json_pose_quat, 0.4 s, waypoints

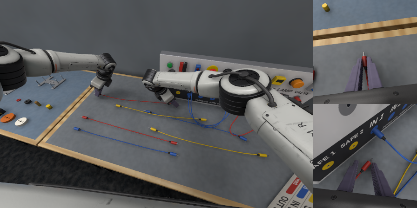R 586 -56 17, 28 -47 -84, -86 -51 0, 34. L 597 408 38, 7 54 -84, 99 -13 0, 12. Base. Head 6 49. Camera 147 8 508, 65 7 -76, 10 -99 0
{"right": {"position": [0.586, -0.056, 0.017], "rotation": [0.142, 0.832, -0.475, 0.249], "gripper": 0.034}, "left": {"position": [0.597, 0.408, 0.038], "rotation": [0.188, -0.721, -0.632, -0.212], "gripper": 0.012}, "base": [0.000, 0.000, 0.000], "head": [0.101, 0.864]}

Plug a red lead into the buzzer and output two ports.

{"right": {"position": [0.586, -0.056, 0.016], "rotation": [0.139, 0.833, -0.474, 0.250], "gripper": 0.000}, "left": {"rotation": [0.186, -0.725, -0.628, -0.213], "gripper": 0.000}}
